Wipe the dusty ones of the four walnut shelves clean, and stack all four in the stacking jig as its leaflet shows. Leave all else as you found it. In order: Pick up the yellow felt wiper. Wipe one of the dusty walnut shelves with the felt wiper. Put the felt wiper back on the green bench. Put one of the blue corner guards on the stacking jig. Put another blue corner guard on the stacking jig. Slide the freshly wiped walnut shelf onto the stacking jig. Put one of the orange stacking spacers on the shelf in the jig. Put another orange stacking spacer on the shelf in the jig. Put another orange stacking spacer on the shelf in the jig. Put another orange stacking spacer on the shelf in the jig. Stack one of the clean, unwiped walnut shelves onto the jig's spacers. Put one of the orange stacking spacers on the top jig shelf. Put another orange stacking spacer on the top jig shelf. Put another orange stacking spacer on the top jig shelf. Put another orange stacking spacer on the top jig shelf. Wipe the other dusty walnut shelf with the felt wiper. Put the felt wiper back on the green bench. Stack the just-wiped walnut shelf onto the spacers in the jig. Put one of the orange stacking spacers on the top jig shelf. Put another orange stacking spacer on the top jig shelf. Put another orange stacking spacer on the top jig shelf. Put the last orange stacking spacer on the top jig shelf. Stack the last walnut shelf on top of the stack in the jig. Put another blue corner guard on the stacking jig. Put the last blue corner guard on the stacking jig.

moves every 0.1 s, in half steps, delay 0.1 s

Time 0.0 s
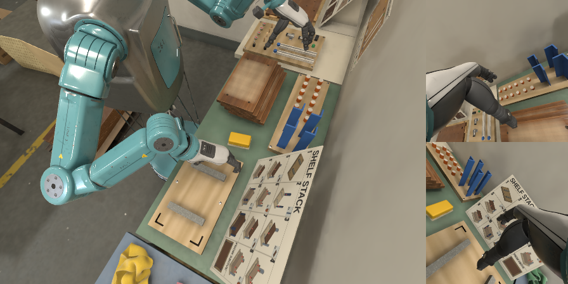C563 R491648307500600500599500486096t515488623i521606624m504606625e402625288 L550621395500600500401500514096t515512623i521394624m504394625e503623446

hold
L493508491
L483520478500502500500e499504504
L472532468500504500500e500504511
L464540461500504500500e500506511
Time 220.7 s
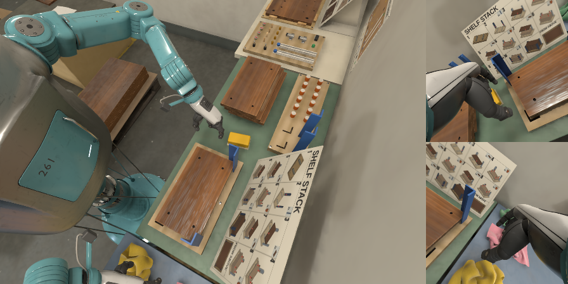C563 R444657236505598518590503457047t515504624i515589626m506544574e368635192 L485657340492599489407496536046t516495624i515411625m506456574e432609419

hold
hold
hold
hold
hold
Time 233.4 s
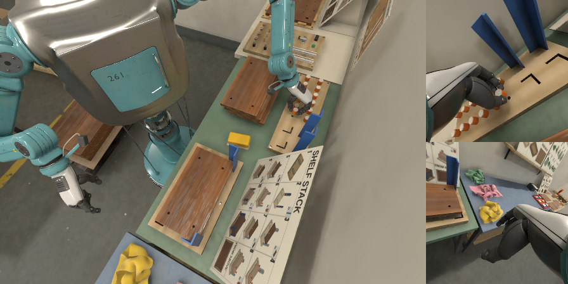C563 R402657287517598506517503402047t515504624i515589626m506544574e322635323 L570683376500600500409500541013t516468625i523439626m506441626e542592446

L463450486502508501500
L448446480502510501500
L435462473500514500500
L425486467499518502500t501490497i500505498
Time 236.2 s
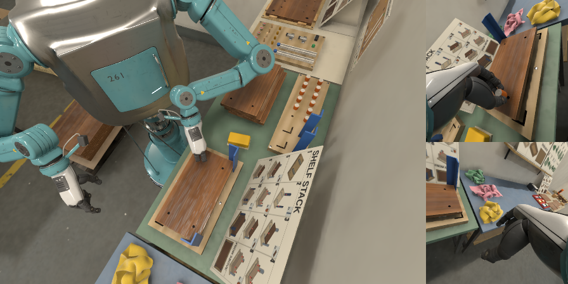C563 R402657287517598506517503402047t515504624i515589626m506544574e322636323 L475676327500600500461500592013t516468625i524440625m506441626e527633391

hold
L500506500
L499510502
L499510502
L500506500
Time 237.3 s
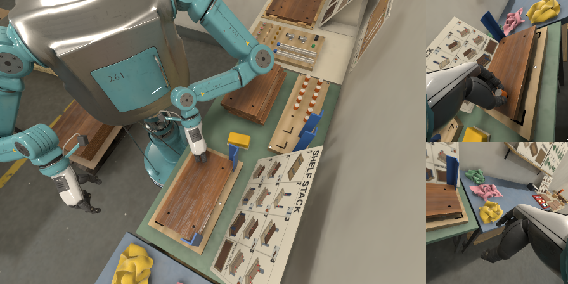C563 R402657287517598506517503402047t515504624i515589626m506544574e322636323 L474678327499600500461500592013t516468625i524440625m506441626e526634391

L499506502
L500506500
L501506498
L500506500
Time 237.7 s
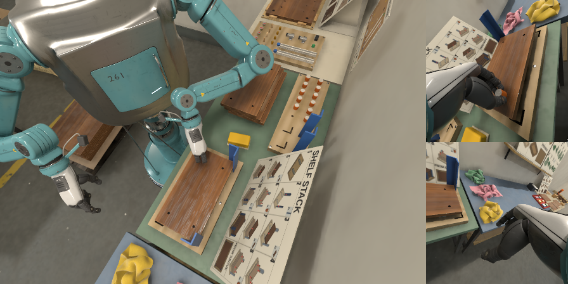C563 R402657287517598506517503402047t515504624i515589626m506544574e322636323 L474680327499600500461500592013t516468625i524440625m506441626e526634392

L500504500
L500504500
L500504500
L500504500i499502499m500506497
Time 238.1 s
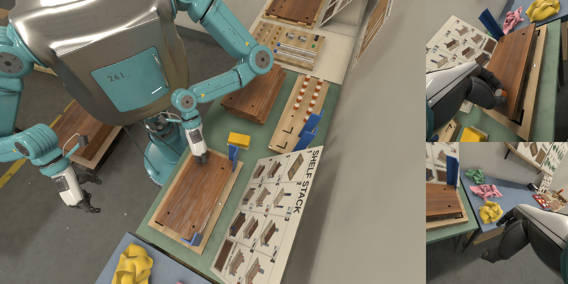C563 R402657287517598506517503402047t515504624i515589626m506544574e322636323 L474681327499600500461500592013t516468625i524440625m506441626e526634392

hold
L500502500
L500504500
L498504499
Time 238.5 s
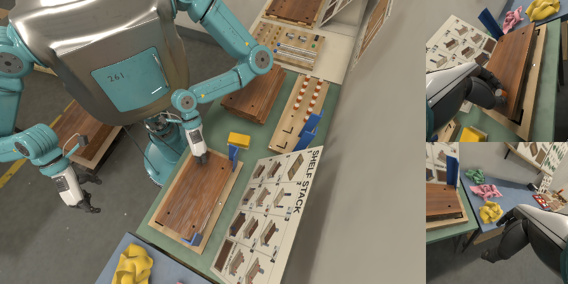C563 R402657287517598506517503402047t515504624i515589626m506544574e322636323 L474681328499600500461500592013t516468625i523439625m507441625e526635392

L498504499
L499506502
L500500500t501489497i500504499m499507497
hold
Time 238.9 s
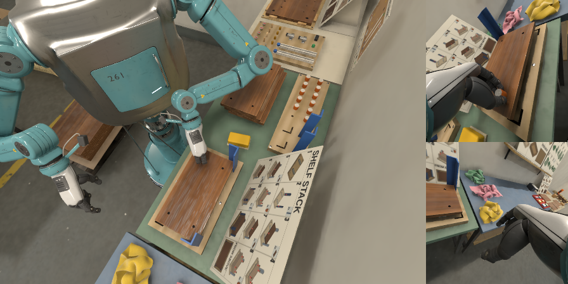C563 R402657287517598506517503402047t515504624i515589626m506544574e322636323 L474681328499600500461500592013t516468625i523440625m506441625e526635392

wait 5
L500502500
L500504500
L500506500
hold
L500506500
hold
hold
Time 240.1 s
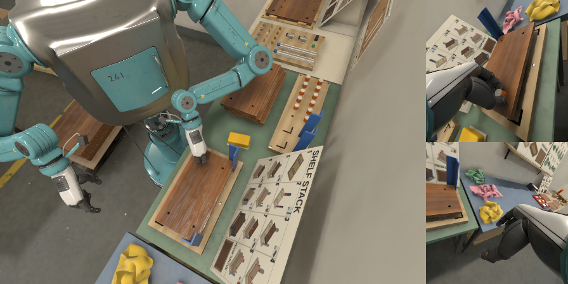C563 R402657287517598506517503402047t515504624i515589626m506544574e322636323 L474682327499600500461500592012t516468625i524440625m506442625e526635392

R501500498 L500500500
hold
hold
hold
L500500500
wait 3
Lt500491498i499503500m500505498
Lt500497499i500501500m500502499
Lt500501500i500500499m500499500
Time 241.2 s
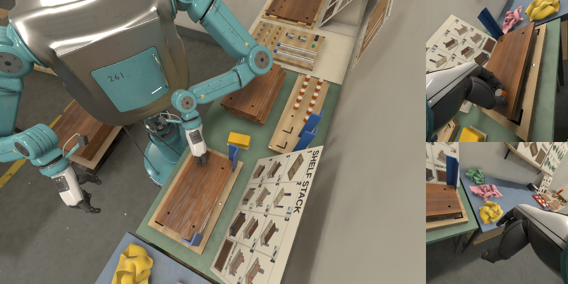C563 R402657287517598506517503402047t515504624i515589626m506544574e322636323 L474681327499600500461500592013t516468625i524440625m506442625e526635392

Lt500501500i500499500m500499500
Lt500501500i500498500m500498500
Lt500502500i500497500m500498500
Lt500505500i500495500m500494500
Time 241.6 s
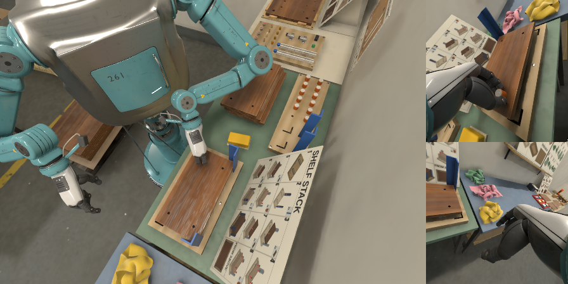C563 R402657287517598506517503402047t515504624i515589626m506544574e322636323 L474681327499600500461500592017t516470625i524438625m506439625e526635392

Lt500509499i500490500m500489500
Li500492500m500490500
hold
Lt500501500
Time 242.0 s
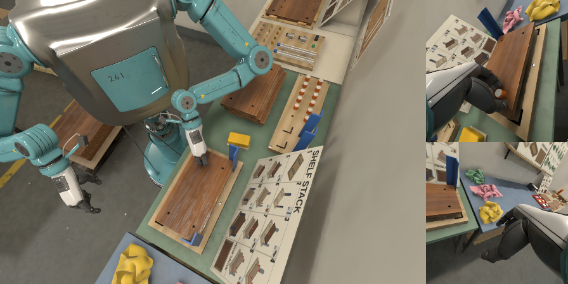C563 R402657287517598506517503402047t515504624i515589626m506544574e322636323 L474681327499600500461500592036t515479624i524428625m506428625e526635392

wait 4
L500498500
L498496499
L498488499
L500480500
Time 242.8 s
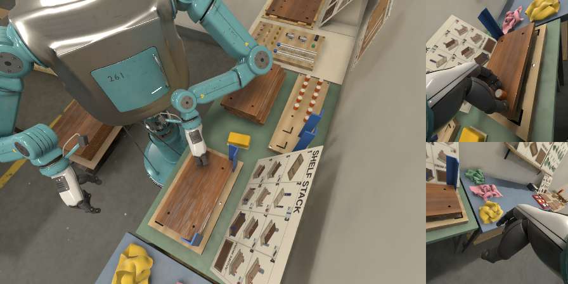C563 R402657287517598506517503402047t515504624i515589626m506544574e322636323 L474680327499600500461500592036t515479624i524428625m506428625e526635392

L500474500
L500472500
L514478509501496498500
L535488522501490498500
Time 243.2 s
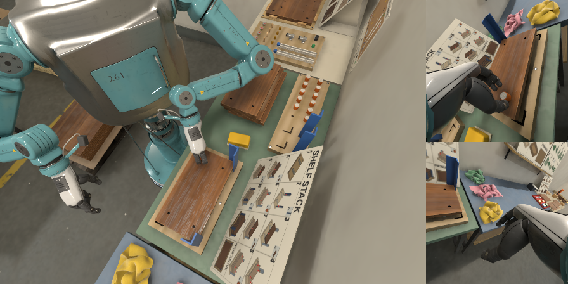C563 R402657287517598506517503402047t515504624i515589626m506544574e322636323 L475675328500600500460500592036t515479624i524428625m506428625e527633391

L557494537500486500500
L572496547500484500500e542472563
L578494549500482500500e545464568
L576494548500482500500e538462570
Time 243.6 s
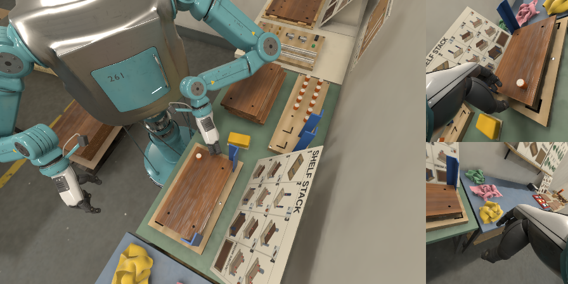C563 R402657287517598506517503402047t515504624i515589626m506544574e322636323 L489674337500600500449500586036t515479624i524428625m506428625e535628404

L574494547501482498500e533460570
L576498548503480499500
L578502547502480501500
L582504544500480500500
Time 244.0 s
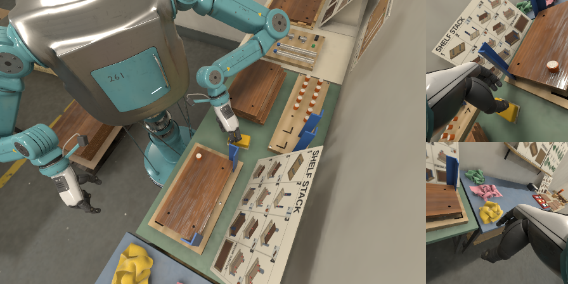C563 R402657287517598506517503402047t515504624i515589626m506544574e322636323 L505673347500600501438499578036t515479624i524428625m506428625e541619419

L582504542500480500500
L585502541500480500500
L585502536501480498500
L583502534501480498500
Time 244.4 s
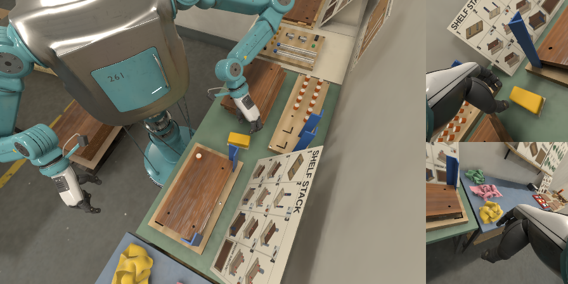C563 R402657287517598506517503402047t515504624i515589626m506544574e322636323 L523674356500600501427500568036t515479624i524428625m506428625e543608433

L585502535500480500500
L586502539500480500500
L584502543500480500500
L582500542500480500500
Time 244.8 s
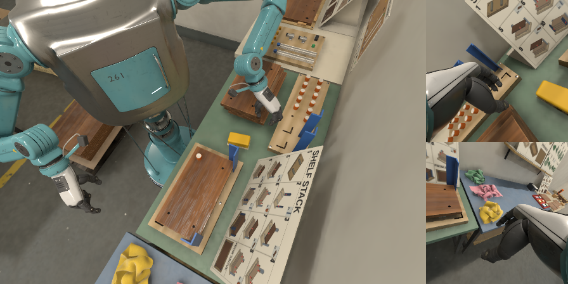C563 R402657287517598506517503402047t515504624i515589626m506544574e322636323 L541674364500600501418499557036t515479624i524428625m506428625e543597442

L581502539498478499500
L583506536501480498500
L583510525503484497500
L584512510506490496500
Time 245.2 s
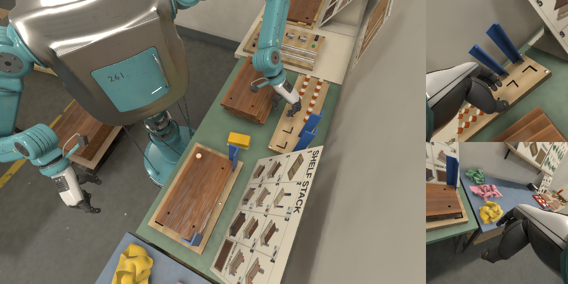C563 R402657287517598506517503402047t515504624i515589626m506544574e322636323 L557675371500600501411500546036t515479624i524428625m506428625e542592446

L586516498508492497500
L586520492510494495500
L576524490508496495500
L563526492506496496500
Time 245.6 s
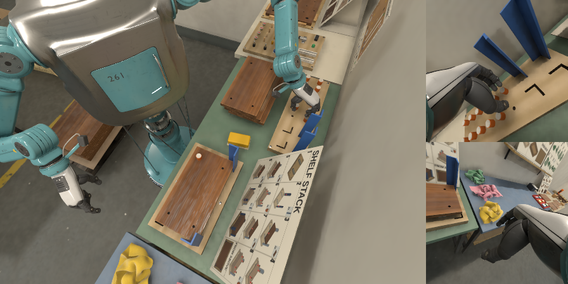C563 R402657287517598506517503402047t515504624i515589626m506544574e322636323 L575679371502600507409499541036t515479624i524428625m506428625e543595443

L539530498503498497500
L517532500e502514484
L504530501501500498500
L500526500
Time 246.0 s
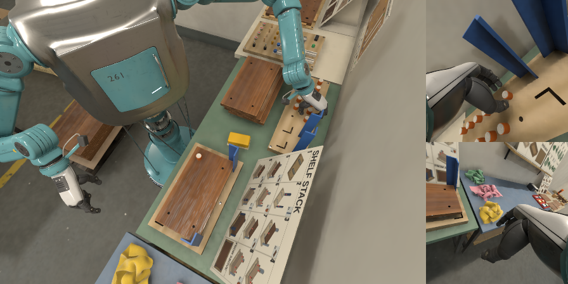C563 R402657287517598506517503402047t515504624i515589626m506544574e322635323 L582686370504599509408500539036t515479624i524428625m506428625e544601438

L497526501
L500520500
L500514500
L498510499
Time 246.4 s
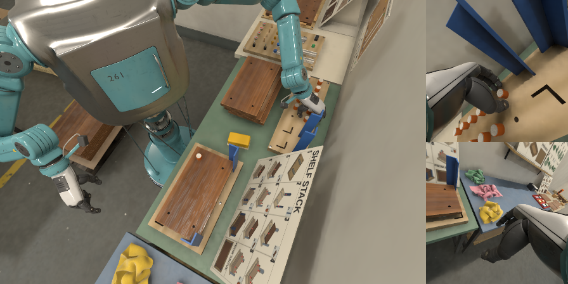C563 R402657287517598506517503402047t515504624i515589626m506544574e322635323 L582690370504599510408500539036t515479624i524428625m506428625e544603436

L500506500
hold
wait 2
L501498496t500495500i500504500m500505500
hold
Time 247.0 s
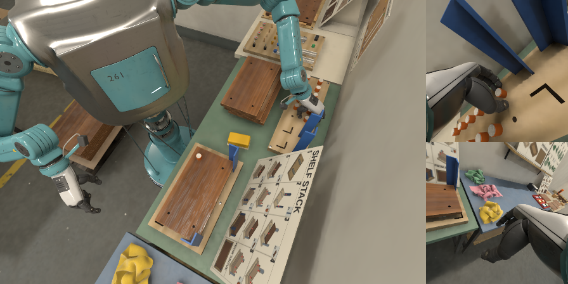C563 R402657287517598506517503402047t515504624i515589626m506544574e322635323 L582691370504599510408500539035t516478624i524428625m506428625e544604436

L500498496t500495500i500504500m500505500
Lt499496500i500504500m500505500
L500500500t499497500i500504500m500505500
Lt500496500i500504500m500505500
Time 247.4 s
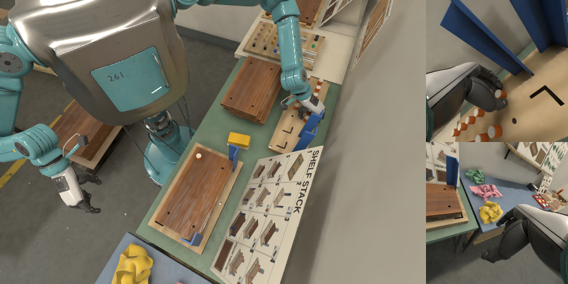C563 R402657287517598506517503402047t515504624i515589626m506544574e322635323 L582691369504599510408500539024t515473624i524433625m506434625e544604436

Lt500496500i500504500m500505500
Lt500496500i500504500m501505500
Lt500499500i500504500m500505500
Lt500501500i500504500m500500499
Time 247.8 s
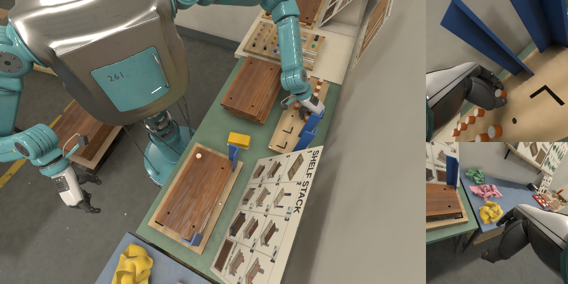C563 R402657287517598506517503402047t515504624i515589626m506544574e322635323 L582691370504599510408500539015t515469625i524439625m507440626e544604436

Lt500499500i500501500m500502499
Lt500493499i499500500m500503499
Lt501490497i499501499m500505498
Li499502499m500504498
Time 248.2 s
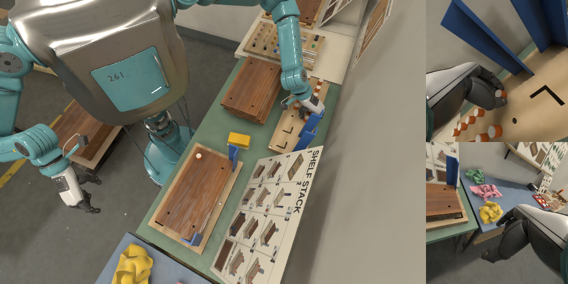C563 R402657287517598506517503402047t515504624i515589626m506544574e322635323 L582691370504599510408500539014t515469625i524439625m506441626e544604436

Li499504499m500505498
Lt500492498
L500498500
L500494500
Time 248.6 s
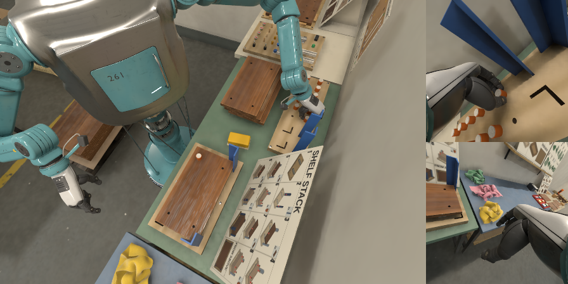C563 R402657287517598506517503402047t515504624i515589626m506544574e322635323 L582691370504599510408500539013t515468624i523440625m507441625e544604436

L502490501
L499484502
L497478501
L497474501
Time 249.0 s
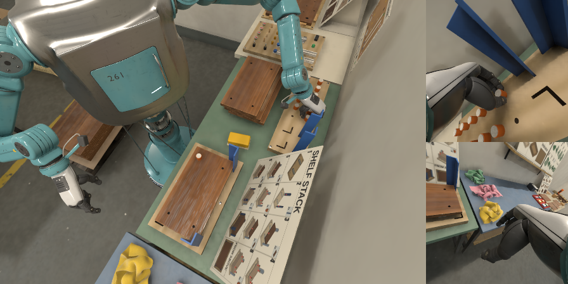C563 R402657287517598506517503402047t515504624i515589626m506544574e322635323 L582688370504599509408500539013t515468624i523440625m507441625e544602437

L497470501
L485468505
L469466508
L446464507500504500500
